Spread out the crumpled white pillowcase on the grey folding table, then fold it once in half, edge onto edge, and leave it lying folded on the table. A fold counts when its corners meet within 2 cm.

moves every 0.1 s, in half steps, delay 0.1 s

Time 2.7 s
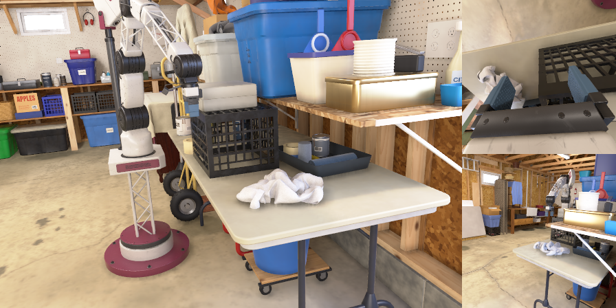C515 R455562627500600500472500596094e382435742

hold
R503502489
R507504468500502500495
R512508444500506500500
R518512423500508500497
R521516414500508500500
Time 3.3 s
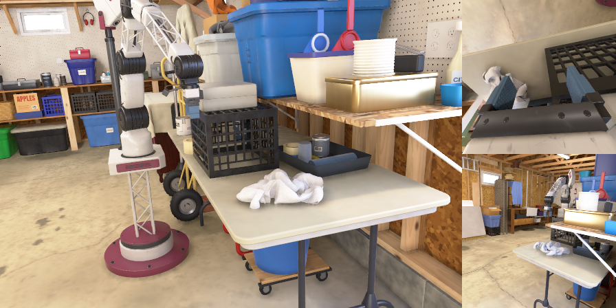C515 R458563616500600500476500597086e386439733

R523516411500508500497
R527520412
R533526416500502500497
R539534423
R547540429497498499497
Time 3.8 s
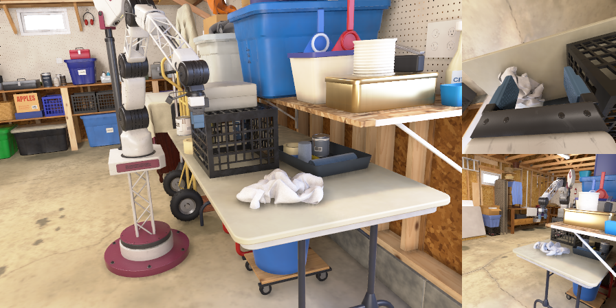C515 R465569593500600501480499598080e395452714

R551546434
R551548436500496500496
R551548436500496500500
R553548435498496501497
R553546435497496499500
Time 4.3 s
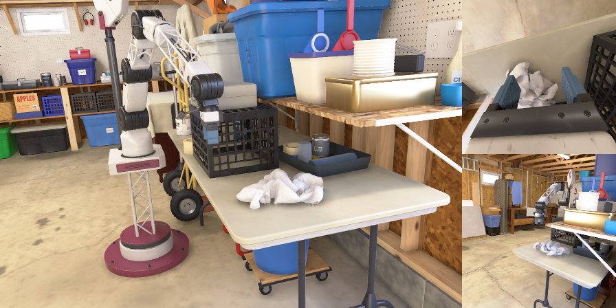C515 R479582575499600500476500597070e406468697

R551546436499496498497
R549544436499496498500
R549546436500496500500
R541540445
R531530459498498501500
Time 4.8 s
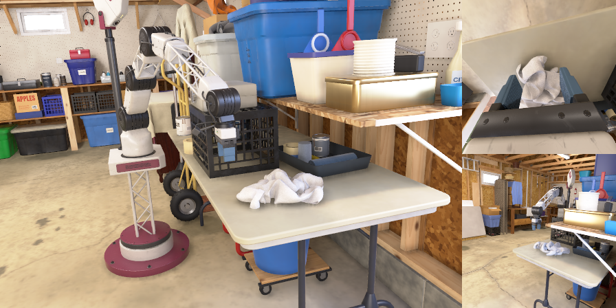C515 R492594558499600501473499596067e416488682

R519516475497498499500
hold
R501500497
hold
R500502500500500500494
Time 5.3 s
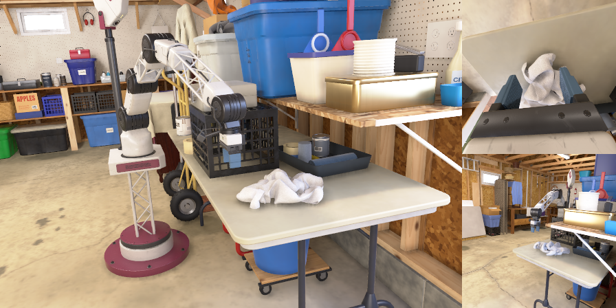C515 R495596555500600500472500596067e418492680

R501512496501504497500
R503528491501510496486
R507550481501516491500
R509568474502520487478
R509580470502524485500
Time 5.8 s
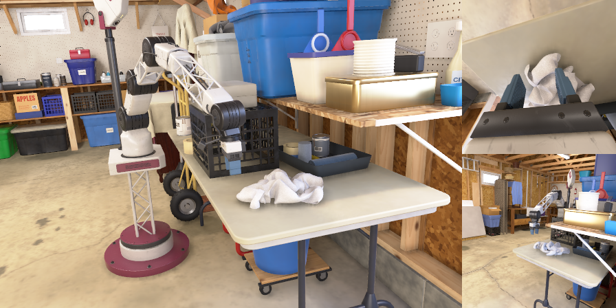C515 R496606551506600501483500599045e419499676

R511580469501526483491
R513580469501526483500
R518574469502526485500
R530560476500520487500
R546540486
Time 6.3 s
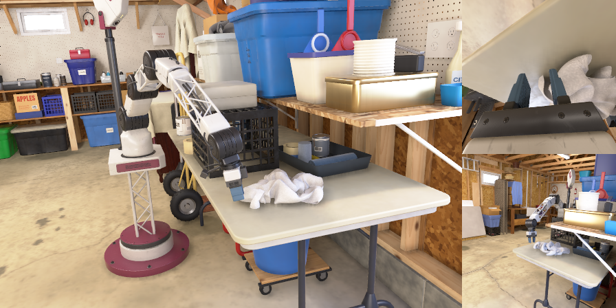C515 R501626543520598499506500600036e420513667

R552522492
R543518497
R527516498
R512518498
R502514499500502500500
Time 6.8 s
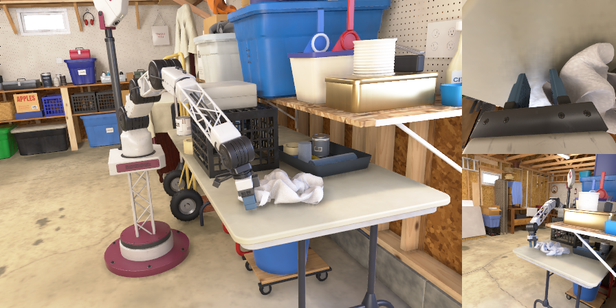C515 R510631542521598499506500600036e426521666

R500508500
hold
R500502500500500500488
hold
R500500500
hold
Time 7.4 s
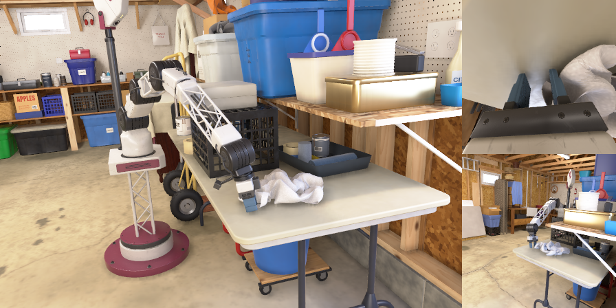C515 R510632541520598498507500600027e426522666

hold
R500500500500500500488
hold
hold
hold
R500500500500500500488
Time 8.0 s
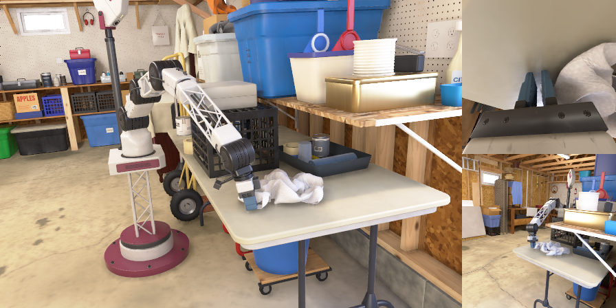C515 R510632542520598498507500600012e426522666

hold
hold
hold
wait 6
R489484491500500500513
R478470482500498500524
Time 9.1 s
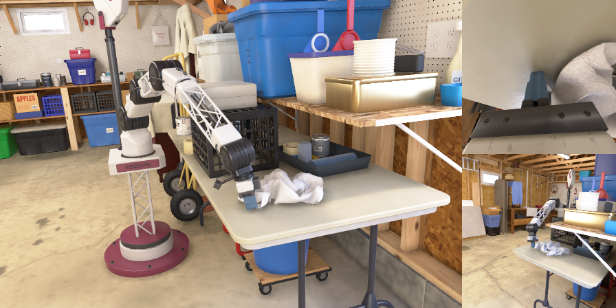C515 R510632541520598498507500600000e425521665

R476462478500492500500
R483468484500486500533
R488472487499478503500
R489476487497472503528
R490478488497468503500
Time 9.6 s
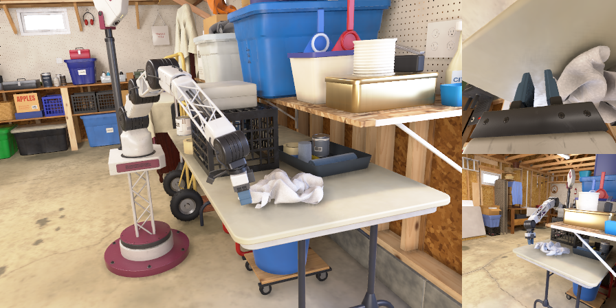C515 R505624537519598500494501600036e422520664

R488476489497468503509
R489474487497468503500
R489470487497468503510
R489472487497468505500
R490474488497470505504
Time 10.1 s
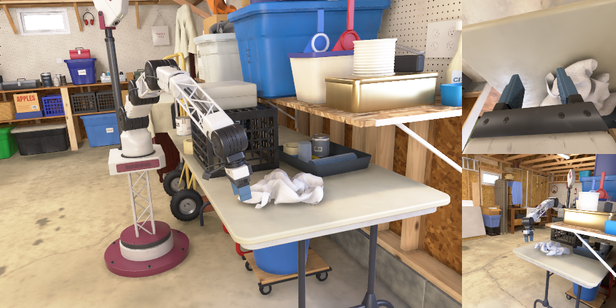C515 R502616534516599503464503593062e421521663

R493480490499474503500
R494484494498482501500
R497494497
R499496498500498500500
hold
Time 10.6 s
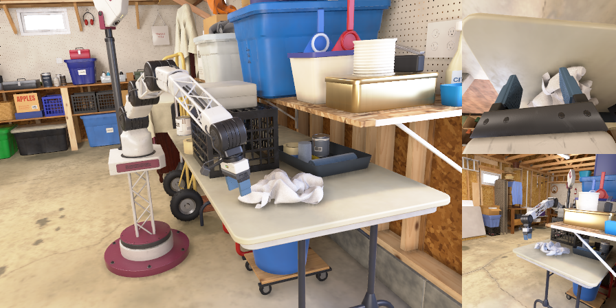C515 R500612531514599504449504586066e421522662

hold
R505502503498492501500
R506506506499486503495
R509510508497478503500
R511514507497474503491
